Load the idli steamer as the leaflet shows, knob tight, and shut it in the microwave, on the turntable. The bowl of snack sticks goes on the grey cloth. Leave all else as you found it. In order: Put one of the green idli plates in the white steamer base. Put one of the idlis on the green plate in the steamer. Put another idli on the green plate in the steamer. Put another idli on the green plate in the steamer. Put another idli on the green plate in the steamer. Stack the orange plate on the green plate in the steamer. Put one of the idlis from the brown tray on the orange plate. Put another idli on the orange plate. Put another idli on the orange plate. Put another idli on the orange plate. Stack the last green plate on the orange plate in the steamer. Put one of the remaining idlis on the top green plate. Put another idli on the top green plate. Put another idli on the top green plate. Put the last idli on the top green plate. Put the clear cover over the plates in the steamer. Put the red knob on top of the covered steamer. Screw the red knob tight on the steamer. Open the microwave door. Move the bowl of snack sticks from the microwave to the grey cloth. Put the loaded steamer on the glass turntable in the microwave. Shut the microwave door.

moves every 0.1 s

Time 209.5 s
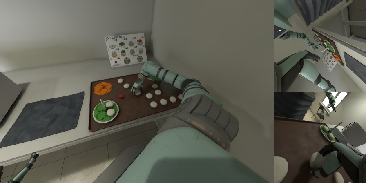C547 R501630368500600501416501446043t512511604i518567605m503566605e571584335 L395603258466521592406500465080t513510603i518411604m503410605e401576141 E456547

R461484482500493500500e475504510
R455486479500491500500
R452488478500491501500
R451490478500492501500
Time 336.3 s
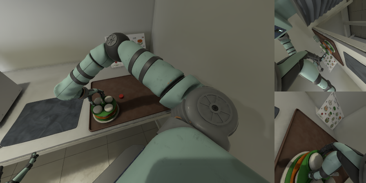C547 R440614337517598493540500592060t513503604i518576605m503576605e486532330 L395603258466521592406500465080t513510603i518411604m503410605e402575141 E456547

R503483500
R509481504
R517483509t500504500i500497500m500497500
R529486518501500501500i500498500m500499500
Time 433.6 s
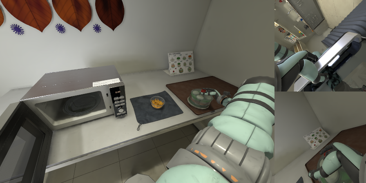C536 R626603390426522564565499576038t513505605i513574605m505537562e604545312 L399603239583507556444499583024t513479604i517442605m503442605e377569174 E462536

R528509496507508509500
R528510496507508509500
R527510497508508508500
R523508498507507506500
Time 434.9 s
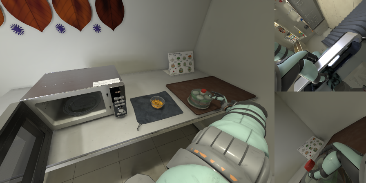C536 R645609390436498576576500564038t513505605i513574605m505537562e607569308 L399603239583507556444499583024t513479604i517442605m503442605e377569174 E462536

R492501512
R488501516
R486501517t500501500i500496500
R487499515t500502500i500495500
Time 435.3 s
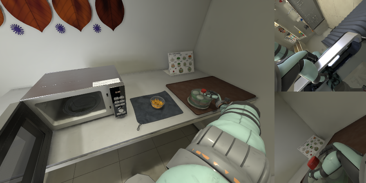C536 R640611397436498576576500564036t513505605i513572605m505537562e605571310 L399603239583507556444499583024t513479604i517442605m503442605e377569174 E462536

R489498511t500512500i500486500m500500498
R494498505t500502500i500499500m500499500
Ri500503500m500500501
Rm500500501
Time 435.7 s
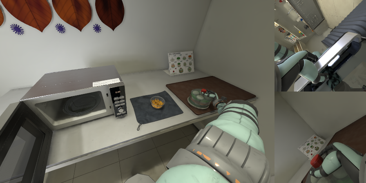C536 R638611399436498576576500564031t513509605i513569605m505536562e604571312 L399603239583507556444499583024t513479604i517442605m503442605e377569174 E462536

Rt500502500i500496500
Rt500509500i500489500
Rt500512500i500488500
Rt500511500i500488500
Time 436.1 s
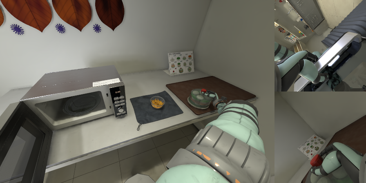C536 R638611399436498576576500564021t513515605i513561605m505537562e604571312 L399603239583507556444499583024t513479604i517442605m503442605e377569174 E462536

Rt500502500i500498500
Rt501510498i502489497m500500499
Rt501521494i503478493m500500497
Rt502529490i504471489
Ri504472489m500500497
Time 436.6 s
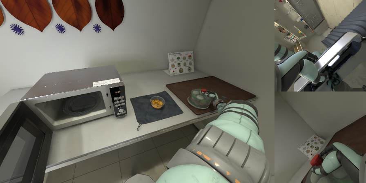C536 R638611399436498576576500564018t513517605i513559605m505537560e604571311 L399603239583507556444499583024t513479604i517442605m503442605e377569174 E462536

Rt503530490i504470488m500500497
hold
Rm500500497
hold
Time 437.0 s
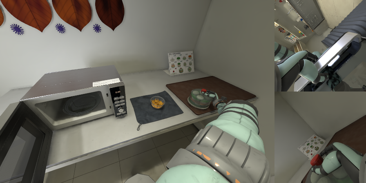C536 R638611399436498577577500564018t513517605i513559605m505537557e604571311 L399603239583507556444499583024t513479604i517442605m503442605e377569174 E462536

hold
R499496498t503530489m500500498
R499495498
R499492498
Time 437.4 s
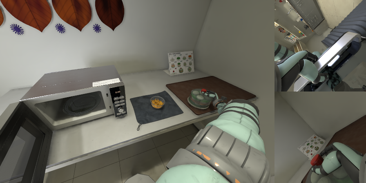C536 R637611399436498577577501564018t513518604i513559605m505537554e604570311 L399603239583507556444500583024t513479604i517442605m503442605e377568174 E462536

R498489498m500501498
R497486497
R494485497
R489484496501499500500
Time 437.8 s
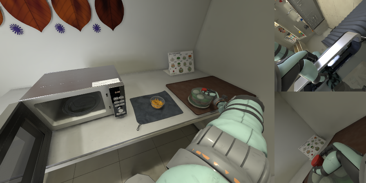C536 R636607398436498577577501564018t509518604i513559605m505538553e605564311 L399602239583507556444499583024t513479604i517442605m503442605e376568173 E462536

R484483494501497500500
R479481493500496500500t508529490
R475482492500496500500
R470484491501495499500
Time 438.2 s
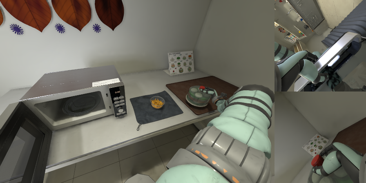C536 R629602397433498574574501567018t510518604i513559605m505538553e604551312 L399602239583507556444500583024t513479604i517442605m503442605e376568173 E462536

R465487490501493499500
R461488489500493500500
R459487487500493500500t508530490
R458485487501492500500
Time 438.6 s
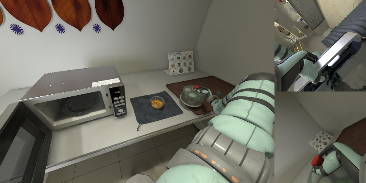C536 R613598393428499569569500572018t510518604i513559605m505538553e602540312 L399602239583507556444500583024t513479604i517442605m503442605e376568173 E462536

R458484488501492500500
R459485488500492500500
R460486487500492500500
R460488485501491500500
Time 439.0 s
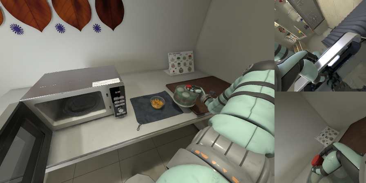C536 R593592387420499560560501580018t511518604i513559605m505538553e599531312 L399602239583507556444500583024t513479604i517442605m503442605e377568173 E462536

R459490484501490500500
R459491483501490500500
R461491482500489501500t508530489
R461491481500488501500
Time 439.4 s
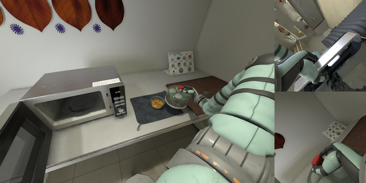C536 R577590381414499550550500586018t511518604i513559605m505538553e597526312 L399602239583507556444500583024t513479604i517442605m503442605e377568173 E462536

R461492480501488500500
R461495479501488500500
R461497478500487500500
R462498477500486500500
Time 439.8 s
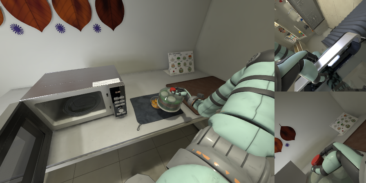C536 R560589373406498535535500594018t513518604i513559605m505538553e596524312 L399603239583507556444500583024t513479604i517442605m503442605e377568173 E462536

R463497477501486500500
R462497475501487500500
R461496474500487500500
R460496476500487501500
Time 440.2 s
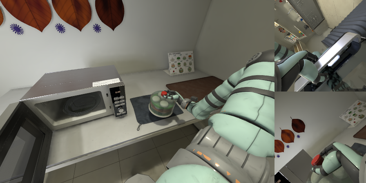C536 R541589361401499514514500599017t513518604i513559605m505538553e596524312 L399603239583507556444500583024t513479604i517442605m503442605e377568173 E462536

R460497477500487501500
R461498477500487500500
R462498478500487500500
R462497478500487500500
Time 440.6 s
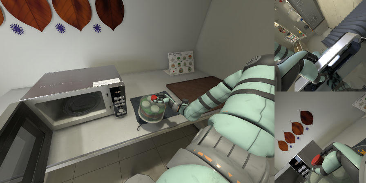C536 R524589351400498496496500600017t513518604i513559605m505538553e597528313 L399603239583507556444500583024t513479604i517442605m503442605e377568173 E462536

R462496478500487500500
R463496479501487500500
R464496479501487500500
R463497479500487500500
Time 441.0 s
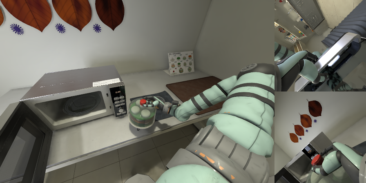C536 R507589342403498477477500597017t513518604i513559605m505538553e599536316 L399603239583507556444500583024t513479604i517442605m503442605e377568173 E462536

R461497479500487500500
R460498480500489500500
R459498482500492500500e493537514
R459497485
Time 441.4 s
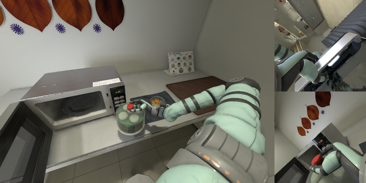C536 R490589334408498462462500592017t513518604i513559605m505538553e598552320 L399602239583507556444500583024t513479604i517442605m503442605e377568173 E462536

R460497487500498500500
R459496488500501500500
R458496489500504500500
R458497491500508500500
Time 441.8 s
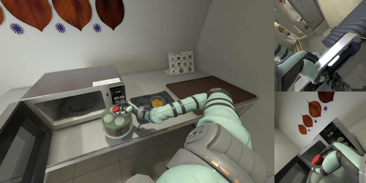C536 R472589329407498464463500593017t513518604i513559605m505538553e589569328 L399602239583507556444500583024t513479604i517442605m503442605e377568173 E462536

R457497494500511500500
R457497495501512500500
R457496496501513499500
R457496497500514499500
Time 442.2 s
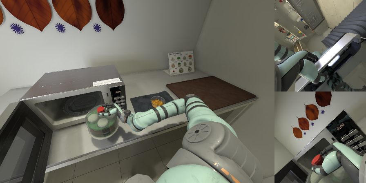C536 R455589329402498478478500598017t513518604i513559605m505538553e568584335 L400602239583507556444500583024t513479604i517442605m503442605e378568173 E462536

R458497498500514500500
R461496499500514500500
R465496498500513500500
R469495496500510501500
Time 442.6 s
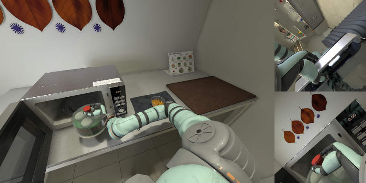C536 R435589330400499502502500600017t513518604i513559605m505538552e545595334 L400602239583507556444500583024t513479604i517442605m503442605e378568173 E462536

R473495496500509501500
R479496496500507500500
R484496497501505500500t506529490
R489496499501504501500
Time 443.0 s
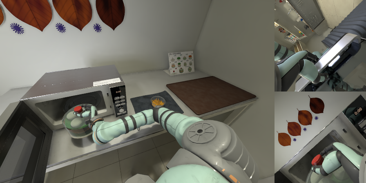C536 R426589330401499512512500599017t513518604i513559605m505538552e531599330 L400602239583507556444500583024t513479604i517442605m503442605e378568173 E462536

R494496499500502501500
R499496499500501500500
R501496499
hold
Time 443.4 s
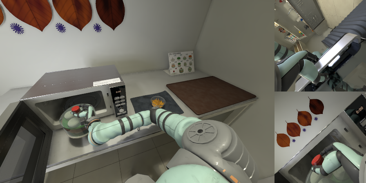C536 R423589330401499515515500599017t513518604i513559605m505538553e528600329 L400602239583507556444500583024t513479604i517442605m503442605e378568173 E462536

R502497499
hold
hold
R503497499
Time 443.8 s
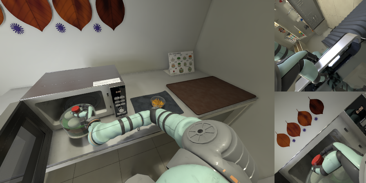C536 R423589330401499515515500599017t513518604i513559605m505538552e528600329 L400602239583507556444500583024t513479604i517442605m503442605e378568173 E462536

hold
hold
hold
hold
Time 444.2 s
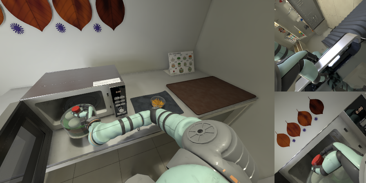C536 R423589330401499515515500599017t513518604i513559605m505538553e528600329 L400602239583507556444500583024t513479604i517442605m503442605e378568173 E462536

hold
hold
hold
hold
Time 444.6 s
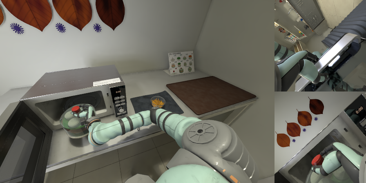C536 R423589330401499515515500599017t513518604i513559605m505538553e528600329 L400602239583507556444500583024t513479604i517442605m503442605e378568173 E462536

hold
hold
hold
hold
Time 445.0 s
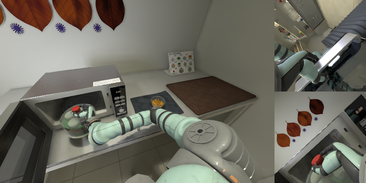C536 R423589330401499515515500599017t513518604i513559605m505538552e528600329 L400602239583507556444500583024t513479604i517442605m503442605e378568173 E462536

hold
R501496502500501501500
R499496504500502501500
R496497506500504500500e491496498
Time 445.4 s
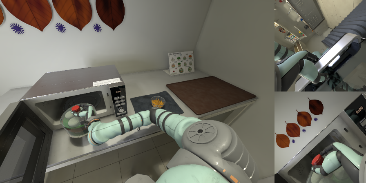C536 R423589331401498516516500599017t513518604i513559605m505538553e527600329 L400602239583507556444500583024t513479604i517442605m503442605e378568173 E462536

R493498508500506500500e487496497
R490498511500507500500
R487498515500509500500
R483496518500511501500 L502498499
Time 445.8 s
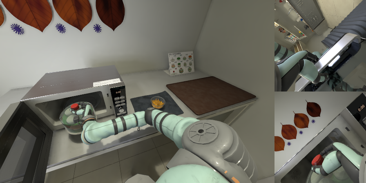C536 R417590337404498527527500596017t513518604i513559605m505538552e520599327 L400603239583507556444500583024t513479604i517442605m503442605e378569173 E462536

R481497520500512501500
R483498523500511500500
R485498525499509500500
R488497526499507500500e480488497
